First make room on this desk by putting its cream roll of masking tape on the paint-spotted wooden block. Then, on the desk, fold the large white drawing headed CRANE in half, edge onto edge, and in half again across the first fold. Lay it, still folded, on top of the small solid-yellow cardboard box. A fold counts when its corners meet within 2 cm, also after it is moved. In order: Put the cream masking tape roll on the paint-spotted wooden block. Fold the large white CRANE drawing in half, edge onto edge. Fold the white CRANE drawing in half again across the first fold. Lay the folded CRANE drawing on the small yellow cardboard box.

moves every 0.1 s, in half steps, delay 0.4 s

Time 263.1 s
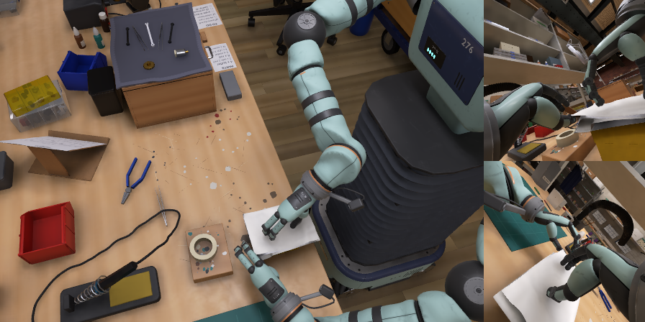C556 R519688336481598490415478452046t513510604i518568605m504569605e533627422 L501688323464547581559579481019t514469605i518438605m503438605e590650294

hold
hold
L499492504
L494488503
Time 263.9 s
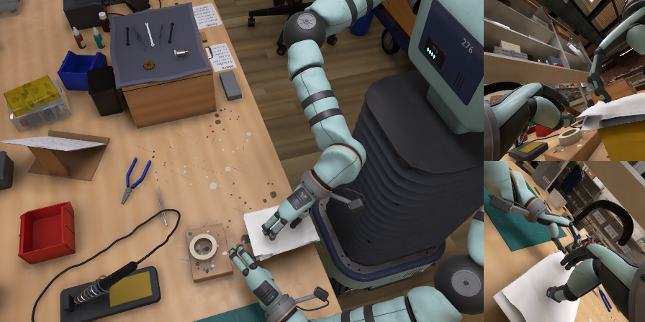C556 R520688336481598490415478452046t513510604i518568605m504569605e533627422 L499688322464547580559579481019t514469605i518438605m503438605e586650296

L513490506
L513496506500502500500
L509504506
L507508505
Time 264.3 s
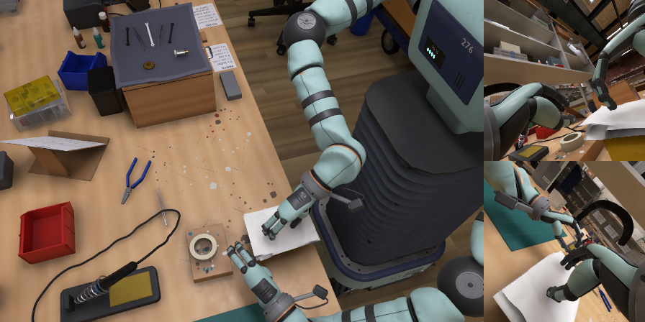C556 R519688336481598490415478452046t513510604i518568605m504569605e533627422 L499685322464547580559579481019t514469605i518438605m503438605e589648293

L505506503
L505506503
L503506504
L503504504
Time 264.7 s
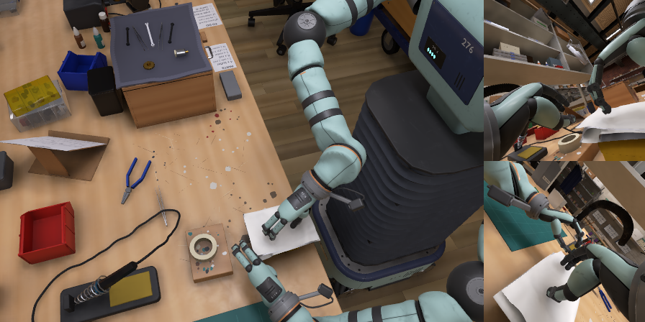C556 R519688336481598490415478452046t513510604i518568605m504569605e533627422 L501686323464547581559579480019t514469605i518438605m503438605e590649293

L505502503
L507500503
L507498505
L507498505
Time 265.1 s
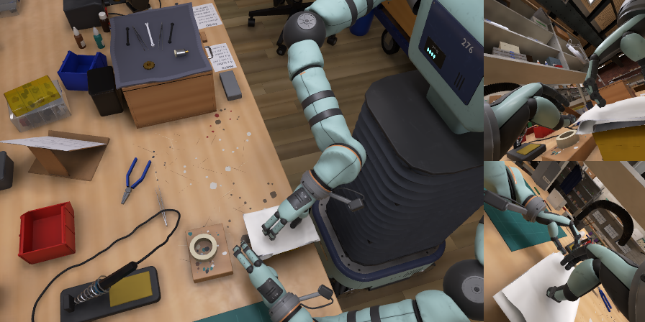C556 R519688336481598490415478452046t513510604i518568605m504569605e533627422 L501688323464547581559579480019t514469605i518438605m503438605e590650294

L507496503
hold
hold
hold
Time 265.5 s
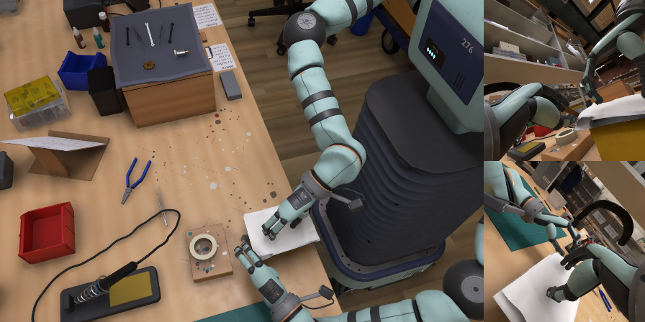C556 R519688336481598490415478452046t513510604i518568605m504569605e533627422 L502689323464547581559579480019t514469605i518438605m503438605e591650294

hold
L500498502500498500500
L500500502
L500500502
hold
L505496505
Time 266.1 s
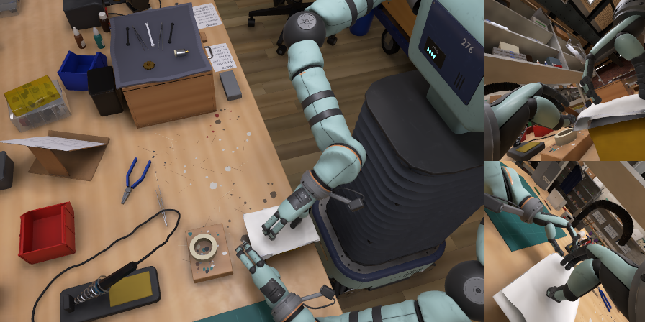C556 R519688336481598490415478452046t513510604i518568605m504569605e533627422 L502689323464547581559579481019t514469605i518438605m503438605e591650293

L509494506
L509494504
L509492504
L511492504
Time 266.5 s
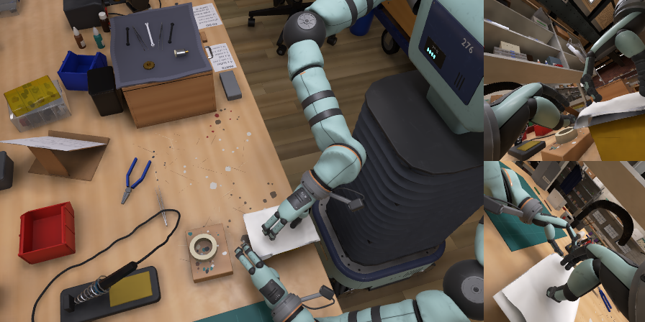C556 R519688336481598490415478452046t513510604i518568605m504569605e533627422 L502690323464547580559579481019t514469605i518438605m503438605e591651294

L511492504
L509490504
L509490504
L509492504
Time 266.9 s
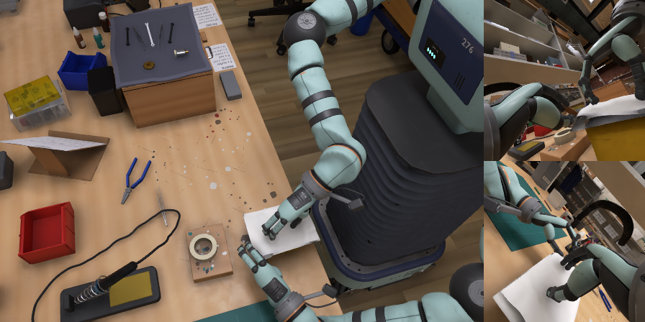C556 R519688336481598490415478452046t513510604i518568605m504569605e533627422 L504689324464547580559579481019t514469605i518438605m503438605e593650292

L507494505
L507494505
hold
hold
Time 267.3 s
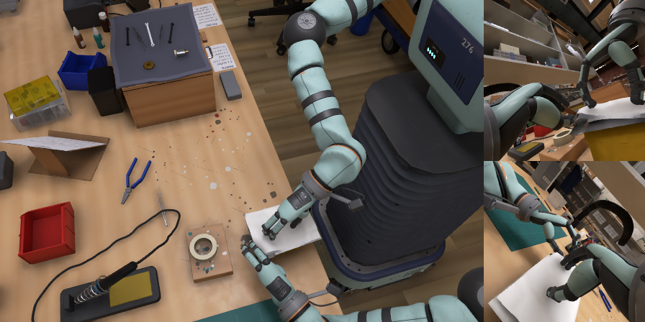C556 R519688336481598490415478452046t513510604i518568605m504569605e533627422 L506688324464547580559579481019t514469605i518438605m503438605e595649290

hold
hold
hold
L500496502
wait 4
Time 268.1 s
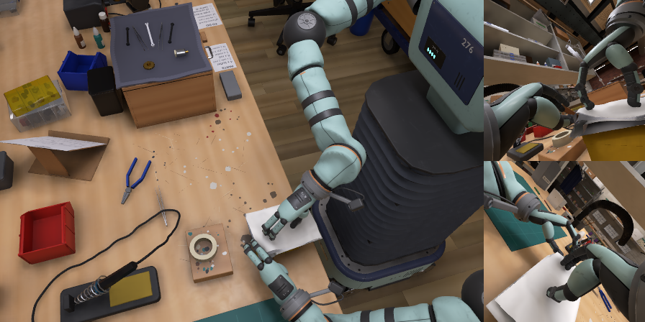C556 R519688336481598490415478452046t513510604i518568605m504569605e533627422 L506688325464547581559579481019t514469605i518438605m503438605e596649290

R502498502
R502500502 L504496501
hold
R501498504 L505496503
L505496505
L507494505
